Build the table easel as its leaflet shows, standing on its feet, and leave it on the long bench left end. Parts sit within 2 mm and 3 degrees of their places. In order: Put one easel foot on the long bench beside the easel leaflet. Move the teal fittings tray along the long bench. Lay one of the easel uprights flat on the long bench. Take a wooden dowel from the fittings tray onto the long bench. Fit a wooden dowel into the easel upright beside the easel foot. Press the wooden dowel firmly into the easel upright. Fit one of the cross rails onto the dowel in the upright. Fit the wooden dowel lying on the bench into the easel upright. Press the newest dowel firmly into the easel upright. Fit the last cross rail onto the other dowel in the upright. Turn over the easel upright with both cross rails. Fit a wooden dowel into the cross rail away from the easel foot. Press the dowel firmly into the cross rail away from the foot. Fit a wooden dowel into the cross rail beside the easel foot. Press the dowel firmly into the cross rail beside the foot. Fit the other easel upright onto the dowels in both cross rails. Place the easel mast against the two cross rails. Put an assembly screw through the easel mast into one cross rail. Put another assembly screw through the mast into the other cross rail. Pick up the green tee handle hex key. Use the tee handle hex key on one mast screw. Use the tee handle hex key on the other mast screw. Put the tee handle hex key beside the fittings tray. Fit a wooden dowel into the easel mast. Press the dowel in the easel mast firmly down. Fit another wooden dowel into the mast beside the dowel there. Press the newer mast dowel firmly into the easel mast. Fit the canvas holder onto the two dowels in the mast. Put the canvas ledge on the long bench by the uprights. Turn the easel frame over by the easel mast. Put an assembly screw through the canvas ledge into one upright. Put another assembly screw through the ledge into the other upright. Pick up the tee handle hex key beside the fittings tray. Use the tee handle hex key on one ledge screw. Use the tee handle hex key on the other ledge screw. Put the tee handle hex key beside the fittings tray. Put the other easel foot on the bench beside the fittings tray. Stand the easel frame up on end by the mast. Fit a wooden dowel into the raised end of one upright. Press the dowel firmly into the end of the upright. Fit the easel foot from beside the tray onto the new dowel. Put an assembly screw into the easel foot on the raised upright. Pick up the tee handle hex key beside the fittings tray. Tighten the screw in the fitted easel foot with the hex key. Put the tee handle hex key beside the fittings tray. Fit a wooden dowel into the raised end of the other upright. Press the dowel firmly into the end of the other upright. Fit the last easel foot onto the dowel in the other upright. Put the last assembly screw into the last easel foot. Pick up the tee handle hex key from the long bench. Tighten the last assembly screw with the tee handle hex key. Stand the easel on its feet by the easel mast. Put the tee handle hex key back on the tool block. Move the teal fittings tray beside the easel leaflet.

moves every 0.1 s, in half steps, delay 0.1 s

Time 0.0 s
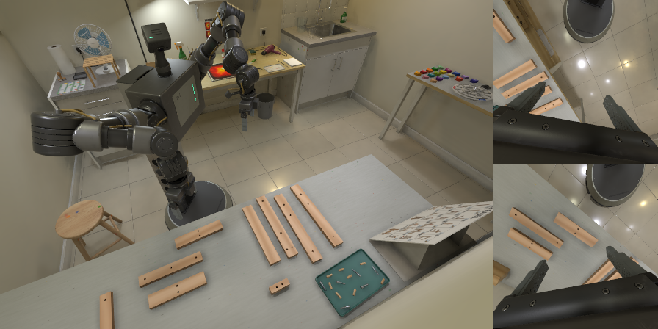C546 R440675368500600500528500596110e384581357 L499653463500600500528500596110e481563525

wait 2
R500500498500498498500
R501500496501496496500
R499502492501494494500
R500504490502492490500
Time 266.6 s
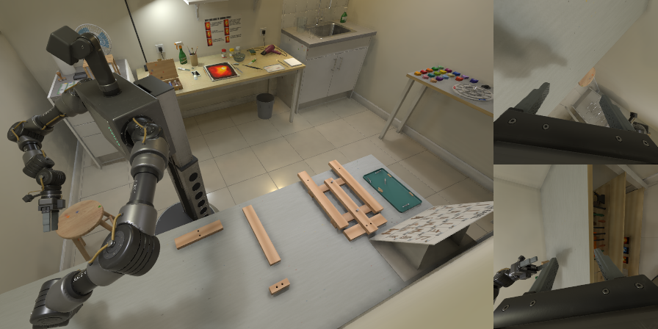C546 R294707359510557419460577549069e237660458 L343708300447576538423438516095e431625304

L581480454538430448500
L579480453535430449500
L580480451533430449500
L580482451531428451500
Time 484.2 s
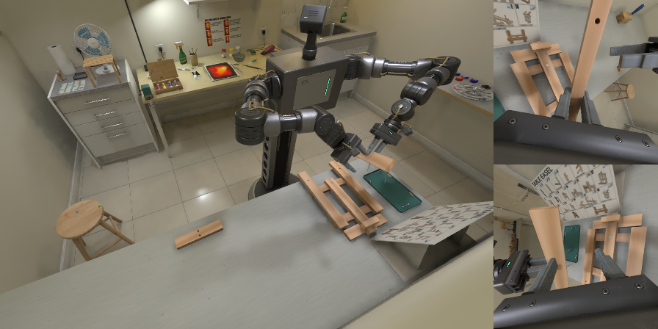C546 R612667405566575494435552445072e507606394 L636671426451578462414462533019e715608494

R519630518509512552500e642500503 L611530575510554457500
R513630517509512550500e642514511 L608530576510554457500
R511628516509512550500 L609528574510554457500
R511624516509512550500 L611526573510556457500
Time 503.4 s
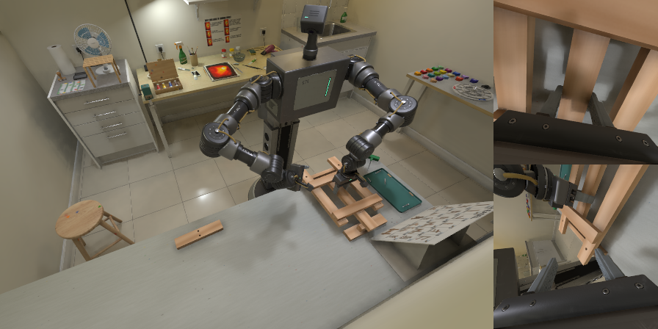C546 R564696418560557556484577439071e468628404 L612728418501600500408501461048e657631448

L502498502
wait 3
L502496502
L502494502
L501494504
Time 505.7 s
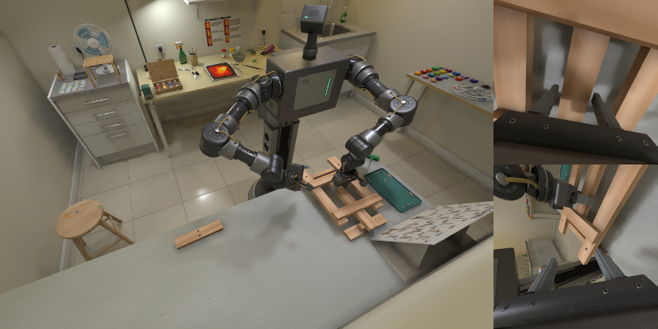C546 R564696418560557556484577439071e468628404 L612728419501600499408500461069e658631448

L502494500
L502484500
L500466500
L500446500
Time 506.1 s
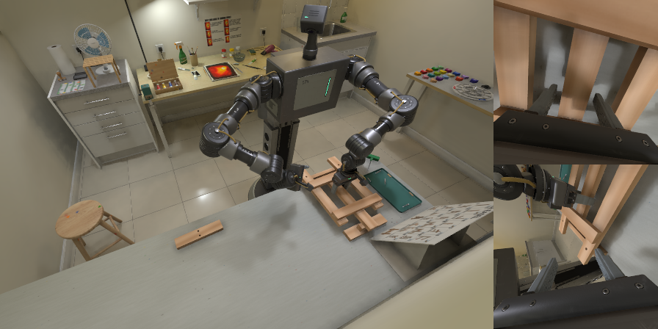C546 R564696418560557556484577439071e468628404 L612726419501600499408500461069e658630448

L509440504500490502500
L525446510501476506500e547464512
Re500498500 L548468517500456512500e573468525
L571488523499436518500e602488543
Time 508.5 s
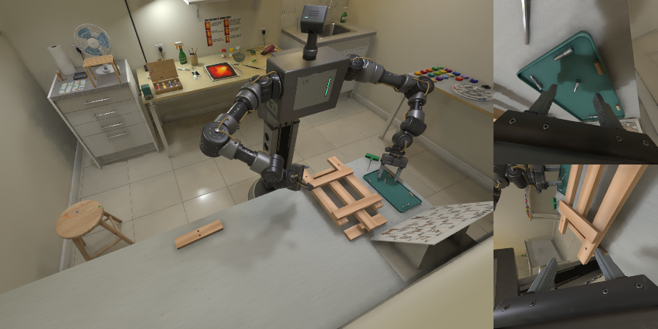C546 R564696418559558556484577438071e468627404 L685735443485589458594500467069e723646522

hold
hold
hold
L500500498
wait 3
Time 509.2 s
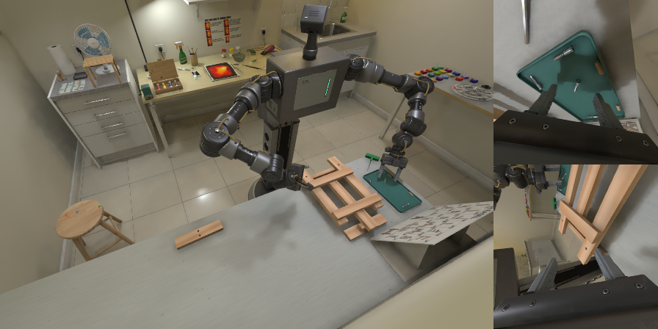C546 R564696418559558556484577438071e468627404 L686735442485589458594500467069e723646522

L500498500500500500460
L500498500500500500460
L500500500500500500460
hold
L500500500500500500462
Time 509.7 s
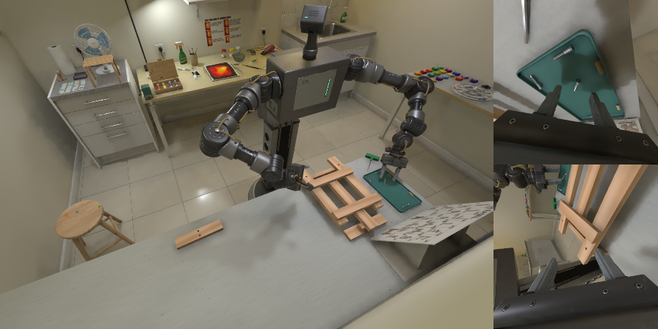C546 R564696418559558556484577438071e468627404 L686735442485589458594500467046e723646521

hold
hold
hold
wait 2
L500506500
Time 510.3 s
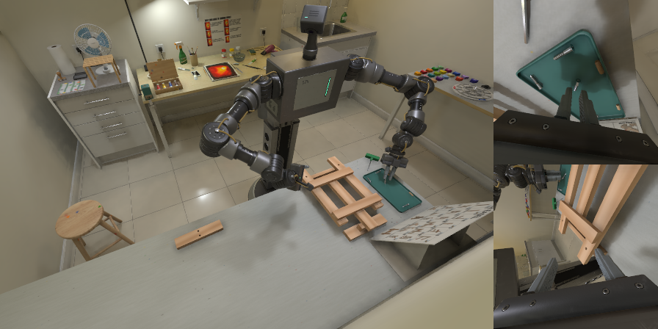C546 R564696418559558556484577438071e468627404 L686735442485589458594500467015e723646521

L500510502500498500500
L500516502
L500520502
L500518502
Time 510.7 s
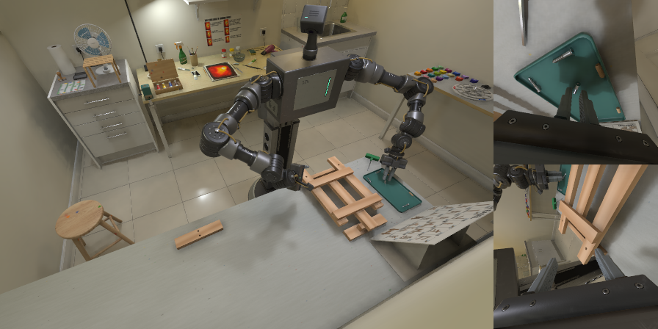C546 R564696418559558556484577438071e468627404 L686738443485589458595500468015e723648521

L500512502
hold
hold
hold
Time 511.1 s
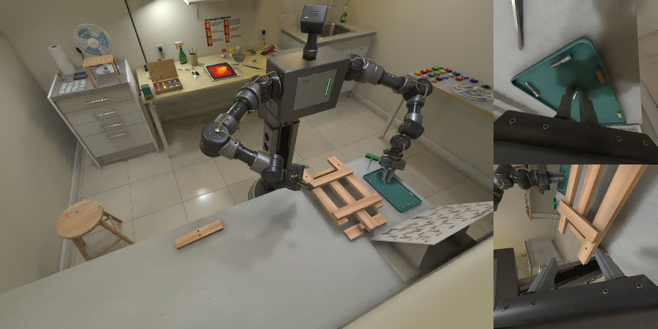C546 R564696418559558556484577438071e468627404 L685739443486589458595500467015e723649521

L500500500500500500485
hold
hold
hold
hold
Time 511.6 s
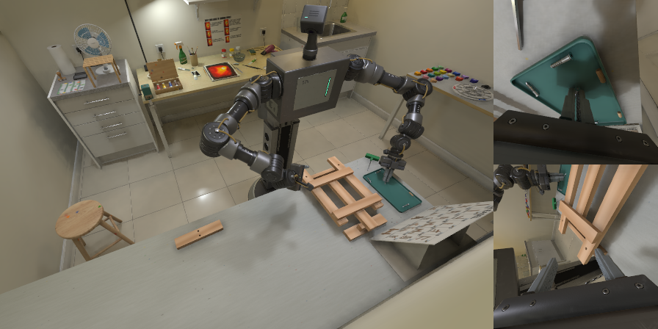C546 R564696418559558556484577438071e468627404 L686739443486589458595500467005e723649521

hold
L500494500
L500480500
L500458498
L498434498
L498410498e513446504
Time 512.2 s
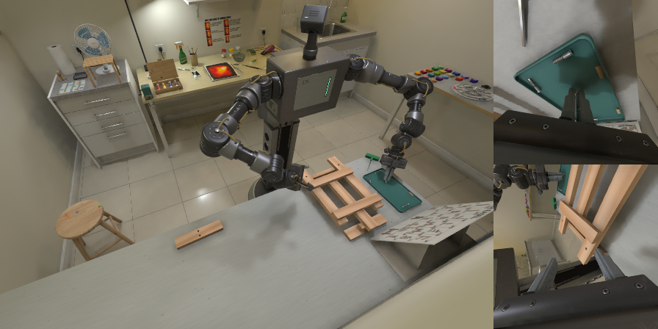C546 R564696418559558556484577438071e468627404 L686735443486589458595500468005e723647522

L498390498500500500500
L494386499500506498500
L484394499499516496500
L469416501493534493500
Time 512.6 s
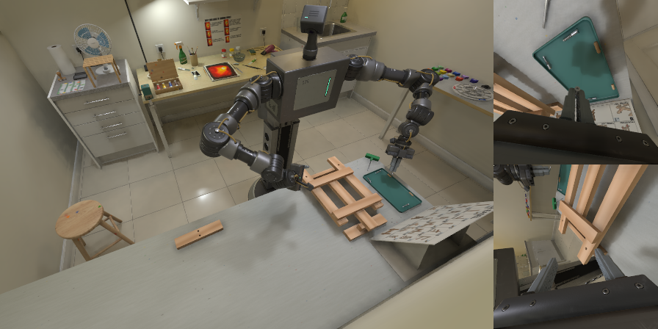C546 R564696418559557556484577438071e468627404 L685713442485589457594499465005e726634523

L449444499488552488500
L429472500485568483500
L413490499479580480500e493502470
L407498500476584477500e493506468
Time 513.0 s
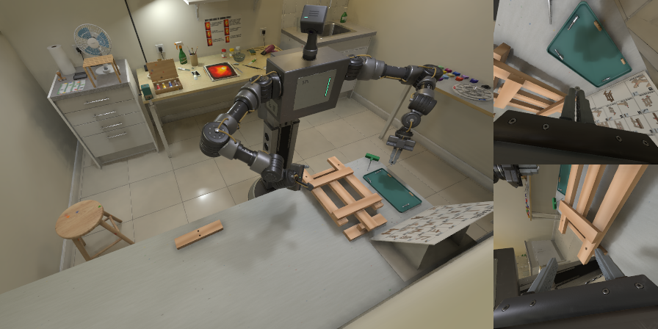C546 R564695418559558556484577438071e468627404 L674703442478587457574486434005e725632520

L405498499471586479500e490510466
L407498500469584478500
L407496500467582478500
L405496499463582479500
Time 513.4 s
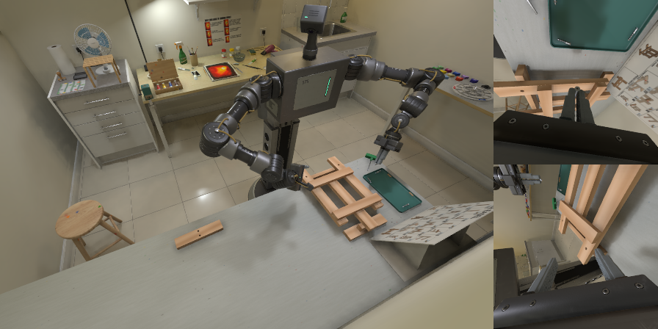C546 R564696418559558556484577438071e468627404 L657703442467584457529465411005e724633514

L405496497461582479500
L407498498459580478500
L407498496457578478500
L407498498453576479500e476528455
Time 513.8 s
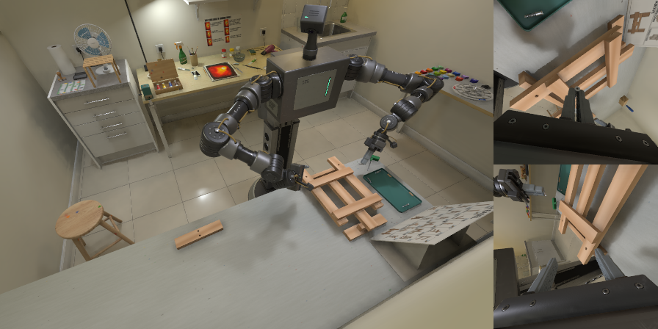C546 R564696418559558556484577438071e468627404 L636702441454578458467441426005e719640503

L407496500451576481500e475528457
L409494500447576480500e471532458
L409494498447572480500e467536456
L407496498442570482500e465538457
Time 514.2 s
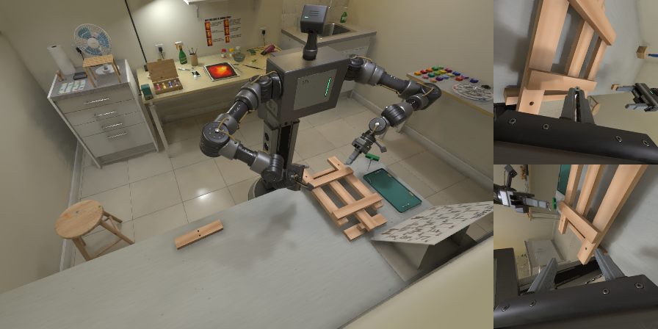C546 R564696418559558556484577438071e468627404 L618701441443571459431431477005e713646494

L407498500440568481500e461542458
L408500502438568483500e460546464
L410498502436566483500
L410498502434564482500
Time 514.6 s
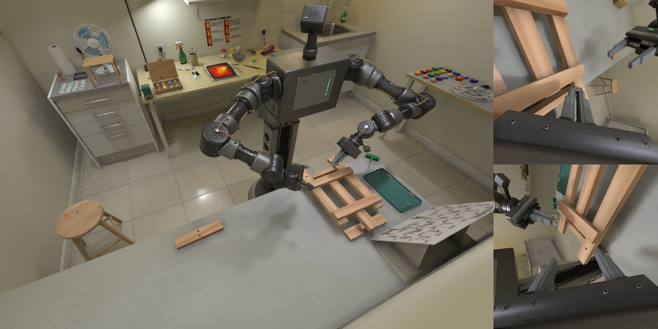C546 R564696418559558556484577438071e468627404 L602701440434564461425441530005e707652487

L409496500432562484500
L413498499435556486500
L421504498439548487500
L439526499451538489500
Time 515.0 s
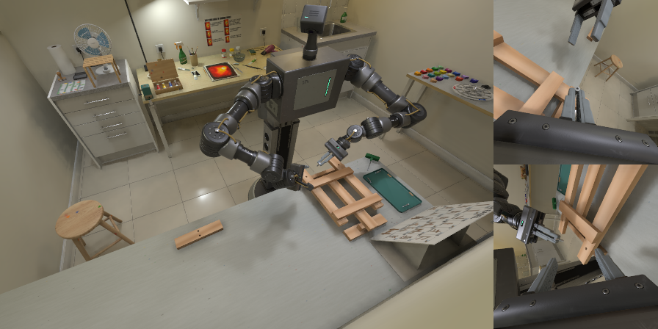C546 R564696418559558556484577438071e468627404 L584701440425555464444474579005e698661481

L458562499465526494500
L478578500480514496500e477560524
L493568503e488544524
L502548502e495526517
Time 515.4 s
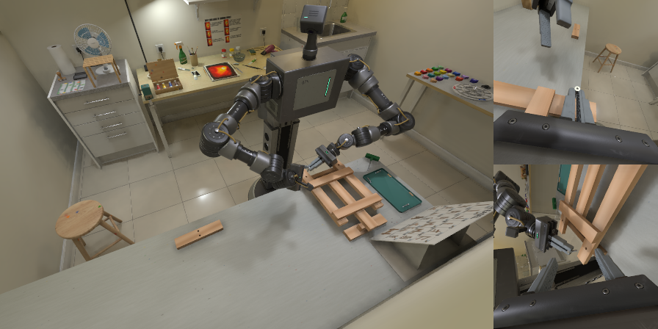C546 R564696418559558556484577438071e468627404 L574710440421551466460499592005e690672481

L502530502500500500500
L500516502
L500506500
hold
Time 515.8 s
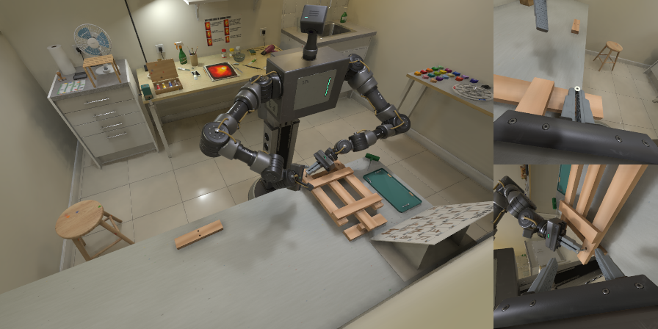C546 R564696418559558556484577438071e468627404 L574718440421551466461500592005e689676484

hold
L504502501500500502500
L506504501
L506508501499500504500
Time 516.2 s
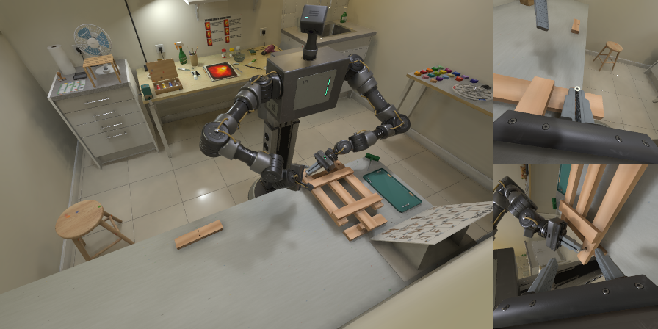C546 R564696418559557556484577438071e468627404 L575718440420550466461500592005e690677485

L502510502
L500512502
L500510500
L500508500
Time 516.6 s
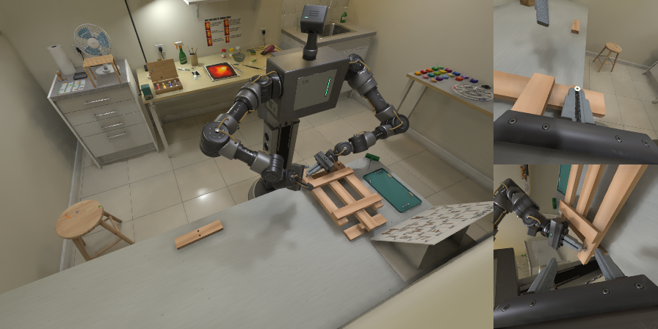C546 R564696418559558556484577438071e468627404 L575720440420549466461500592005e690678486

L500506500
hold
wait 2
L500500500500500500514
L500500500500500500511
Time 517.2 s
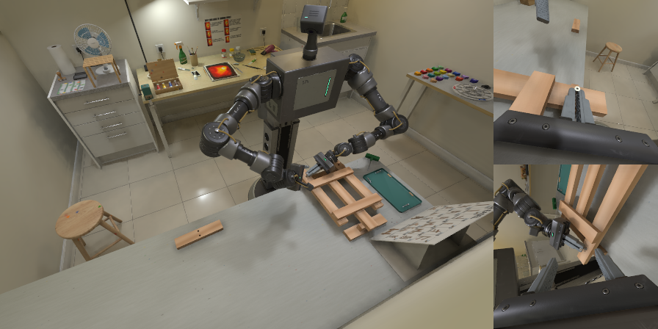C546 R564696418559558556484577438071e468627404 L575721440420549466461500592005e690679487

hold
hold
hold
hold
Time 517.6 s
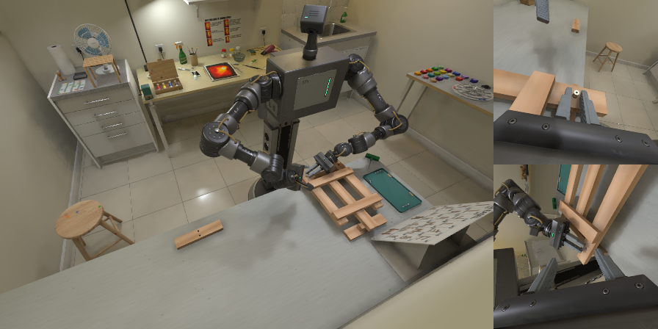C546 R564696418559558556484577438071e468627404 L575721440420549466461500592016e690679487

L500494500
L500486500
L502470500
L502456500
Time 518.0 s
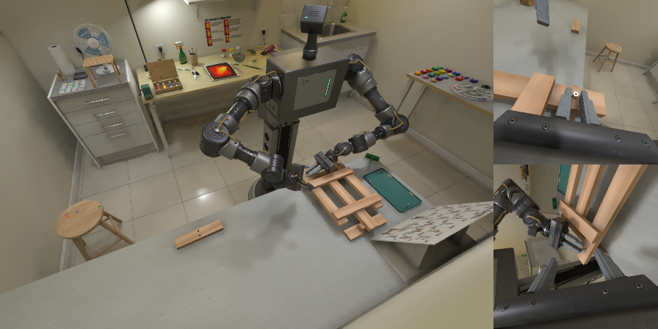C546 R564696418559558556484577438071e468627404 L575719440420549466461500592016e690678486

L504436499500498500500
L507416497504496501500
R504500503 L528420489515484505500
R509502506 L565450475532466512500
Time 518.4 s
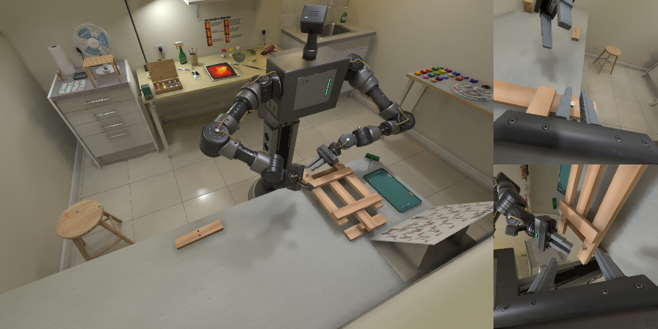C546 R564696418559557556484577438071e468627404 L576705440420549465459498591016e692672483

R528504515 L598480463546450516500e559458535
R555506532 L611496459551442519500e559460543
R581508547 L615500460555438522500
R597508558 L617504460555438522500
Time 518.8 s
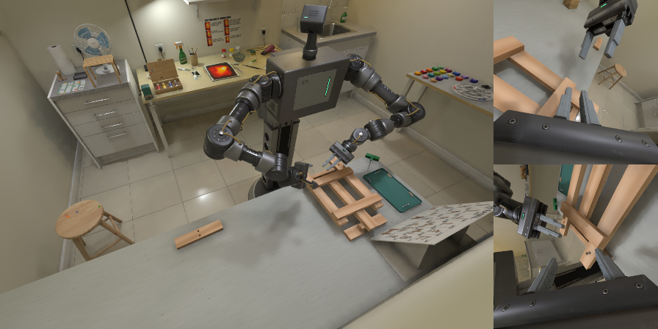C546 R574697424559558556484577438071e475630401 L598702432430554453430462561016e705661490

R605510563498500500500 L619504460557438520500
R607510562 L619500458557438520500
R592508553 L620500456555436520500
R566506538 L619504458555436520500
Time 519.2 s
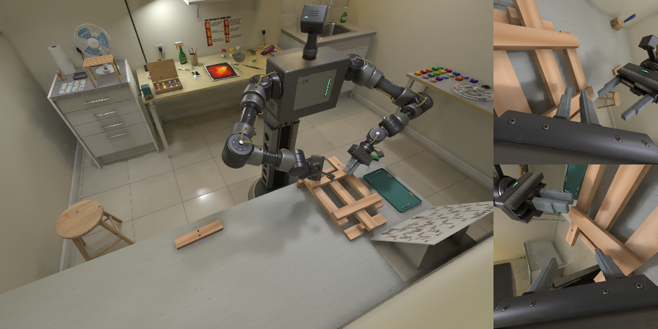C546 R594699436559558556484577438071e493636396 L622702424442563448423437508016e713652496

R537504521e540508493 L619506460557438520500
R515504509e517500497 L617504462557438520500
L618504462557438520500
L620504465556438518500
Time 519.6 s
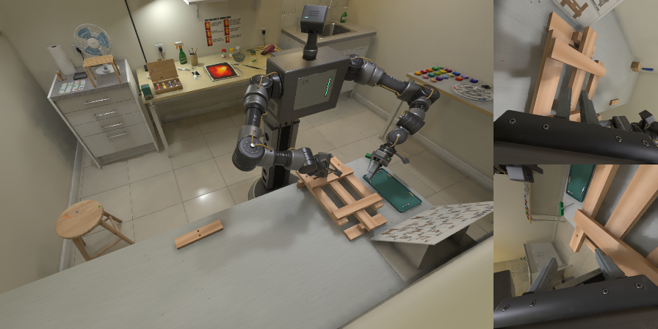C546 R599700439559558556484577438071e498637395 L645703416454575453441434453016e716643497

L622506465558436518500e498460479
L617504468557436520500e491462470
L613504469555438520500
L611506469555438520500
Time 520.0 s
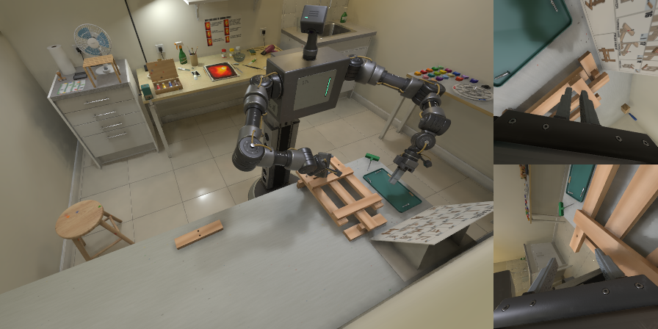C546 R599700439559558556484577438071e498637395 L669704410459585466480456413016e714636492

L605508470554442518500
L594510472550446517500
L579520478544454514500e429468408
L562544483535462510500e417490406
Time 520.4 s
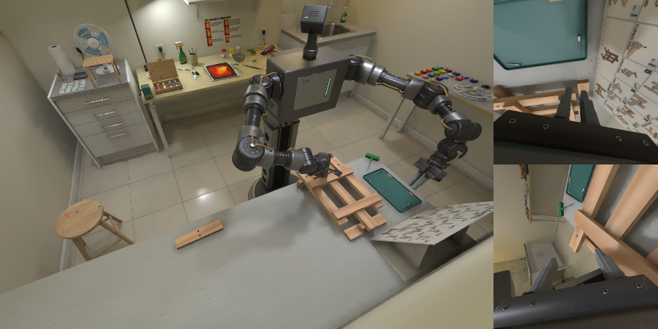C546 R599700439559558556484577438071e498637395 L687705405458588479515485402016e708633481

L547566486523474506500e408520414
L528588493512486502500e419552439
L513596496e438568462
L504604501e453576481
